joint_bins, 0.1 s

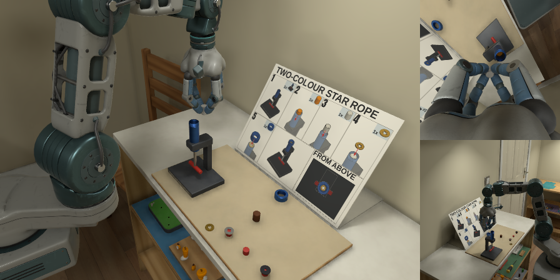R joints 27 -50 11 96 1 73 -77, 552 62 1014, 1 0 -100, -15 99 0, 13, tips 0 -17 157, 16 0 157, 0 16 158, -17 0 157. Torso joints 559. Camera 152 -636 1440, 43 71 -55, 86 -51 0

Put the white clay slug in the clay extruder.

136 116 126 131 128 127 138 0 128 128 128 128 128 128 128 128 128 128 128 128 128
